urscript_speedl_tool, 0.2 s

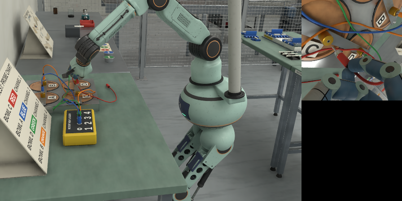R -298 556 1536, -29 71 64, -29 -70 65, 13, tips 0 28 101, 8 -1 142, -7 -2 141. Base. Camera 689, 2 39 92, 100 -5 0

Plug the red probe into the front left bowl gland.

speedl(in_tool([0.000, -0.005, 0.006, -0.08, -0.01, -0.02]), a=5)
rq_move(227)
set_thumb([0.000, 0.000, 0.000])
set_index([0.000, 0.000, 0.000])
set_middle([0.000, 0.000, 0.000])
set_base([0.000, 0.000, 0.00])
